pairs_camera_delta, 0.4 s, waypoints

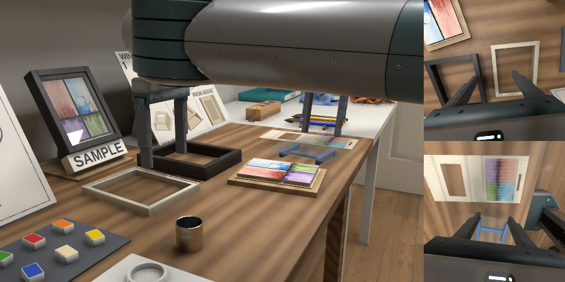R 300 -29 1044, -12 99 9, 80 15 -58, 80. L -99 29 805, 1 97 25, -53 22 -82, 103. Base. Camera 297, -1 -97 -26

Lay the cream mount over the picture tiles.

R: position x=+0 y=+0 z=+0 rotation rx=+0.0 ry=-0.1 rz=-0.1 | L: position x=-4 y=+15 z=+4 rotation rx=+0.2 ry=+3.0 rz=+1.1 | base forward=+0 left=+0 turn_left=+0.0
